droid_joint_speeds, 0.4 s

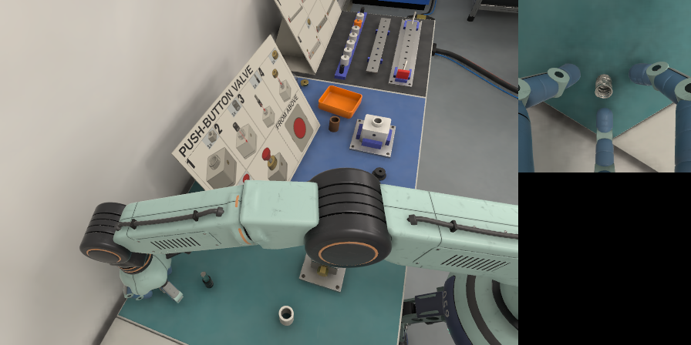R joints -1 59 39 0 73 -89, 672 12 25, 0 0 -100, 0 100 0, 51, tips 0 -34 147, 29 17 147, -29 17 146. Torso joints 255. Base. Camera 391 218 723, 12 -59 -80, -99 -9 -8

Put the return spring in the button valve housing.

[0.00, 0.00, 0.00, 0.00, -0.01, 0.00, 0.73, 0.000, 0.022, 0.001, -0.019, -0.011, 0.001, 0.018, -0.011, 0.000, 0.000, 0.000, 0.000, 0.000]
